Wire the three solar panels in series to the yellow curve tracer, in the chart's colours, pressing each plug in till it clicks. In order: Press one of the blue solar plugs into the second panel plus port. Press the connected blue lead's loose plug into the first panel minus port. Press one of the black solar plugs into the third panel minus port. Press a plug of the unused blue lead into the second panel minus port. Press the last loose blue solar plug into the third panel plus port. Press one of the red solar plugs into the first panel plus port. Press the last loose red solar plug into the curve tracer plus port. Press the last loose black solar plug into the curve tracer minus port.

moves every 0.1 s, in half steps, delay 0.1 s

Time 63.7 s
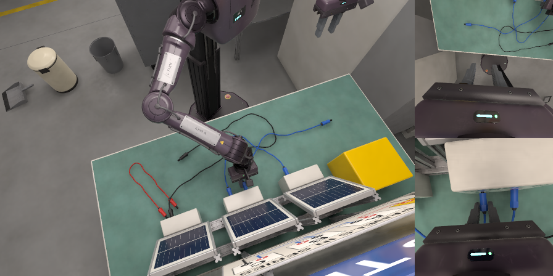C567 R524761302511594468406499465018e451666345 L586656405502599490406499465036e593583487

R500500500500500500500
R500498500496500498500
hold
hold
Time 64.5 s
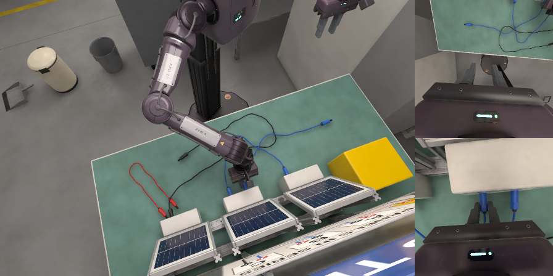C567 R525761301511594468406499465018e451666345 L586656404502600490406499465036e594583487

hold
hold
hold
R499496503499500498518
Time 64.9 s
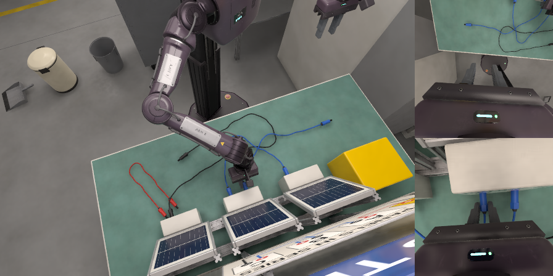C567 R525761302511594467406499466018e450666345 L586656404502600491406499465036e594583488

hold
hold
hold
hold
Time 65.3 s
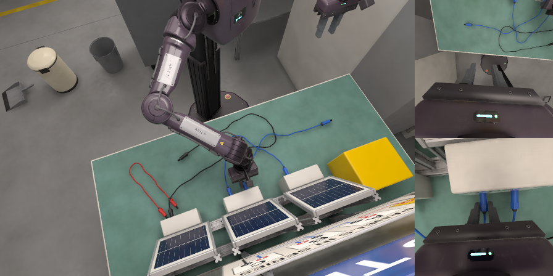C567 R525761302511594467406500466018e450666345 L586656404502600490406499465036e594583488

hold
hold
hold
hold
hold
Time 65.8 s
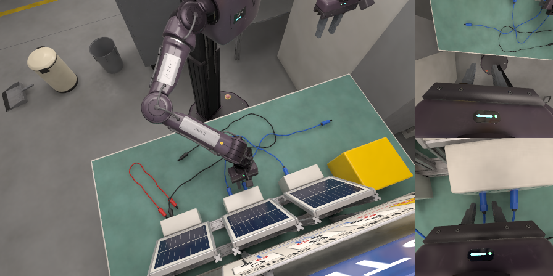C567 R525761301512594467406500466036e450665345 L586656404502600490406499465036e594583488

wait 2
R497488507
R496474512
R510458527500492500500
R533448548500480500500
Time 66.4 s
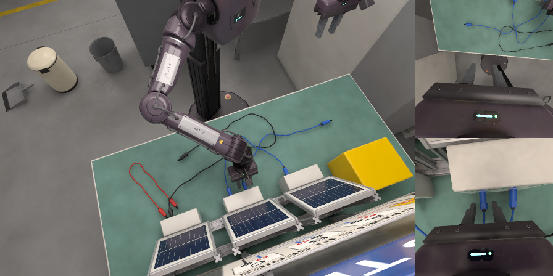C567 R524759302512594467406500466036e449664345 L586656404502600491406499465036e594583488

R558456560498468501500
R578474566498460501500
R588490567500458500500
R590498563500456500500e556520491
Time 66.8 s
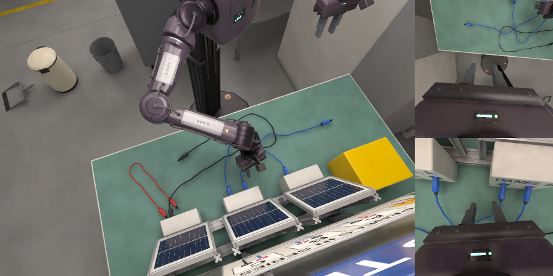C567 R536750315518594470416499446036e451664344 L586656404502600490406499465036e594583488

R588502563500454500500e559520493
R588502563500456500500e563520495
R585502567500456500500
R587500570500456500500
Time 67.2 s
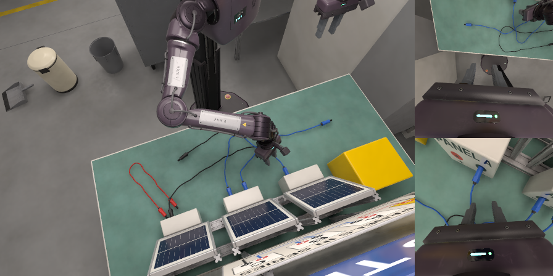C567 R554751327526594477436499423036e463669343 L586656404502600491406499465036e594583487

R587502570500456500500
R588502567500456500500
R585502567500456500500
R585500567500454500500e584502513
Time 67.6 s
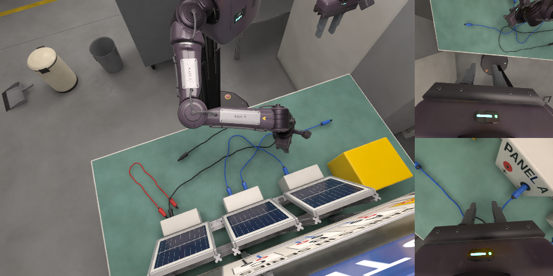C567 R576752343533594489470499405036e479673344 L586656404502600490406499465036e594583487

R584500565500454500500e586498516
R584500565499456498500e589498524
R583504566500458500500
R584506565500460500500
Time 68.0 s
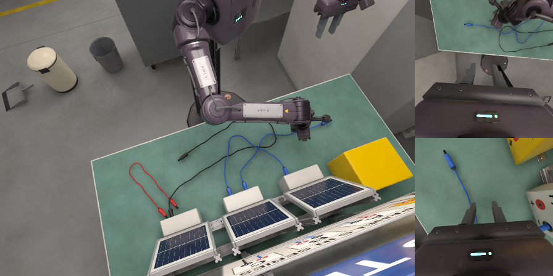C567 R593752356534594499500499400036e498673348 L586656404502600491406499465036e593583488

R581512564500464500500
R580520563499470498500
R568526554499478498500
R547526536
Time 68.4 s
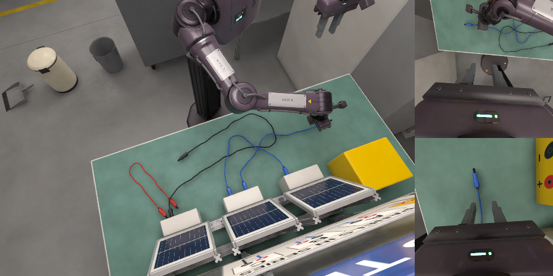C567 R614756372533594510532499405036e518673359 L586656404502600490406499465036e593583488

R527520520500498500500
R508510509
hold
hold
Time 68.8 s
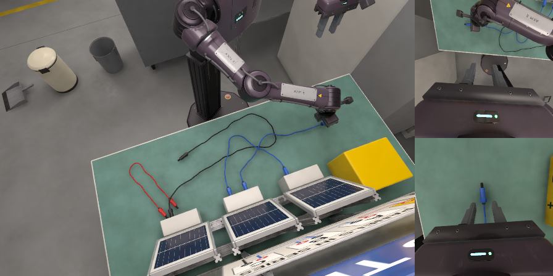C567 R622761378532594512537499407036e527673368 L587656405502600490406499465036e593583488

R496498500
hold
hold
hold
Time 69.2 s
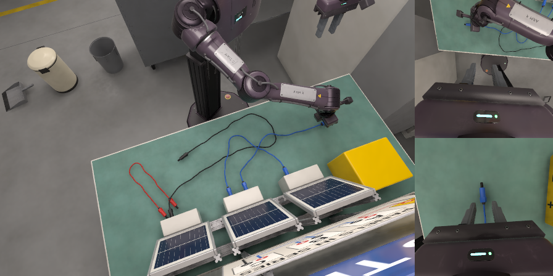C567 R621761377532594512536499407036e527673368 L586656404502600490406499465036e593583488

hold
R494498502
hold
R494498502
hold
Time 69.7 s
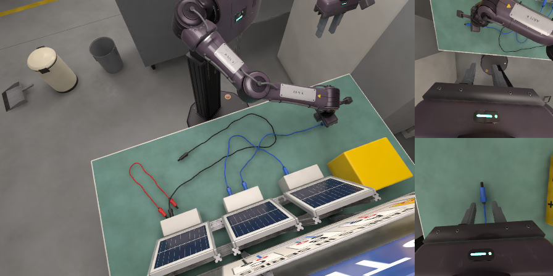C567 R621761377532594511536499407036e527674368 L586656404502600490406499465036e593583488

hold
R505518504
R512538507500498500500
R511542510
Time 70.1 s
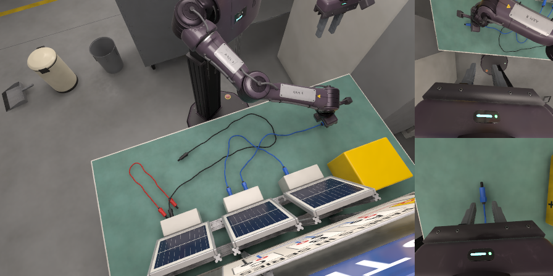C567 R622763378532594512536499407036e527674369 L586656404502600490406499465036e593583488

R510534508500498500500
R506522506
R502510503
R497504502
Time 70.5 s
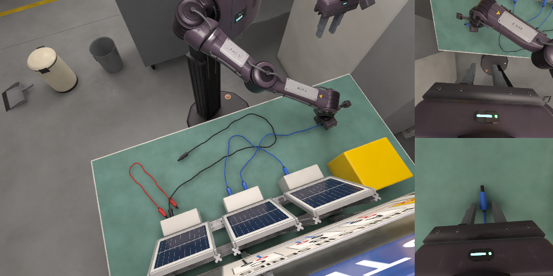C567 R625771379532594512538500408036e534675380 L587656405502600490406499465036e593583488

hold
hold
R494496502500500500464
hold
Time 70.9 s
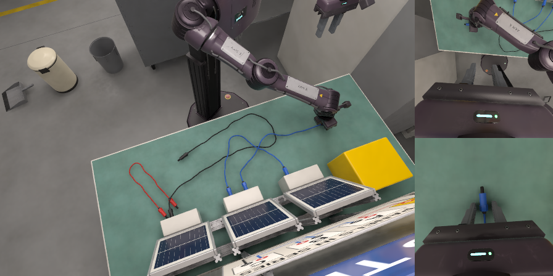C567 R625772379532594512538499407036e535675382 L586656405502600490406499465036e593583488

hold
hold
hold
hold
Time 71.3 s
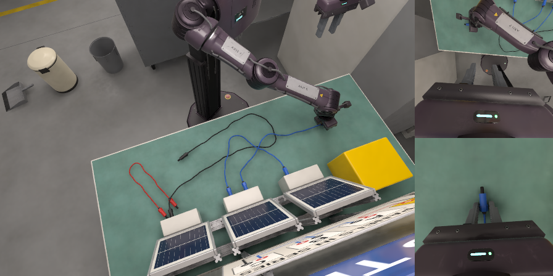C567 R625772379532594512538499407019e535675382 L587656405502600490406499465036e593583488

hold
hold
hold
hold
R491494501
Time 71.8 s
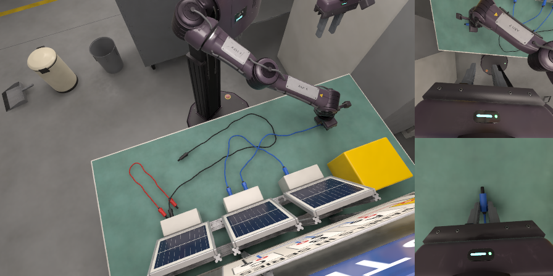C567 R625772379532594512538499407018e535675382 L586656405502600490406499465036e593583488

hold
R492496503
hold
hold
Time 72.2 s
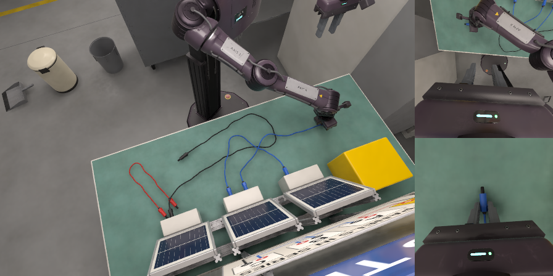C567 R625771379532594512538499407018e534675381 L586656404502600490406499465036e593583488

R487474499502502499500
R477448493502504499500
R455436479500512500500
R436434470500520500500
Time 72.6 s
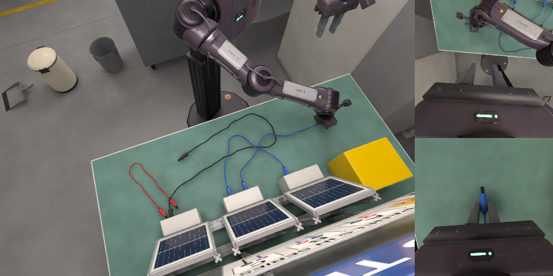C567 R623766379532594512536500407018e529675372 L587656405502600490406498465036e593583488

R419448459500524500500
R408468452500528500500
R404486450502532499500
R402494451503534501500
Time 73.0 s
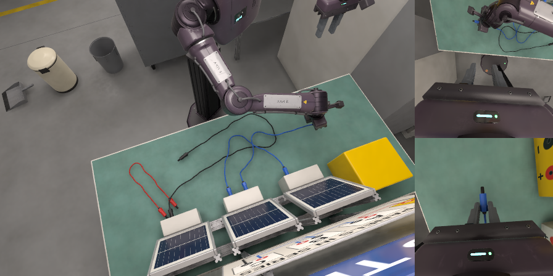C567 R607755370534594505519499402018e509676355 L586656404502600490406499465036e593583488

R399498450501532502500
R401498449501532502500
R399498450500532500500
R398498451500532500500
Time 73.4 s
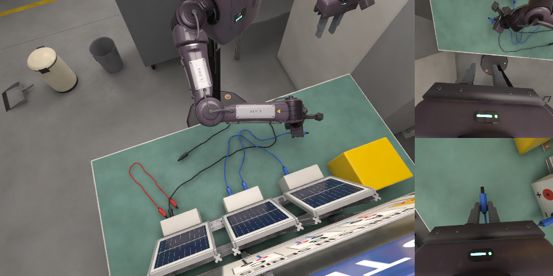C567 R585754358535594498494500400018e487678347 L586656404502600490406499465036e593583488

R400498452500532500500
R404496450500532500500
R404496450501532502500
R402496451501532502500
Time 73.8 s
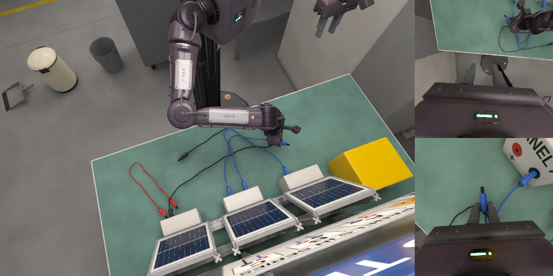C567 R563754346533594489469500405018e466675345 L586656404502600490406499465036e593583488

R402498454500532500500e427460504
R400498452500532500500e429454508
R402496454500532500500
R400496455500532500500
